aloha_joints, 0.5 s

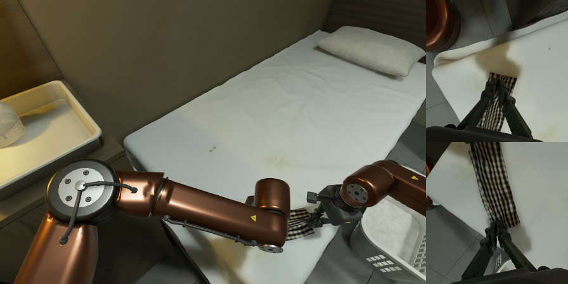R joints 111 89 -92 100 -76 70 -67, 675 -315 596, 6 10 -99, 98 17 7, 3. L joints 129 31 -92 104 98 -76 18, 638 -106 594, 6 5 -100, 98 16 7, 8. Torso joints 30. Camera 405 2 1293, 66 2 -75, 3 -100 0
[2.248, 0.533, -1.612, 1.816, 1.708, -1.322, 0.320, 0.06, 1.931, 1.551, -1.602, 1.743, -1.334, 1.216, -1.172, 0.02, 0.030]

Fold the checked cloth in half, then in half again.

[2.276, 0.549, -1.568, 1.773, 1.774, -1.363, 0.267, 0.03, 1.995, 1.537, -1.602, 1.690, -1.293, 1.306, -1.205, 0.00, 0.030]
